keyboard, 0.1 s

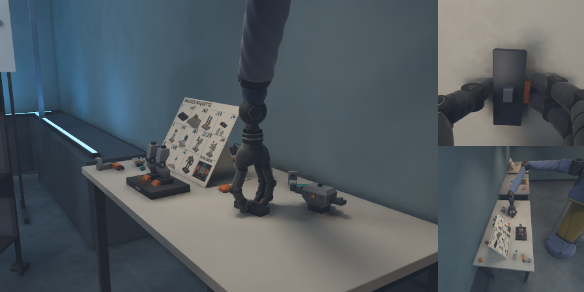R 93 412 1132, 0 100 0, 78 0 63, 44, tips 0 -34 177, 15 33 179, -15 34 178. Base. Camera 437, 0 21 98, 100 0 0

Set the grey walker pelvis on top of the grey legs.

> x15 thumb 0 9 -2 index 0 -7 -1 middle 0 -7 -1
